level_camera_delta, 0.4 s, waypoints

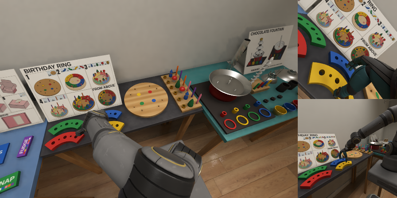R -230 556 298, 0 100 0, -30 0 95, 64, tips 13 0 104, 18 77 105, 4 78 105. Base. Camera 617, 0 78 63, 100 0 0

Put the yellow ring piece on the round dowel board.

R503543500500500500499t500500500i500500500m500500500 B500500500
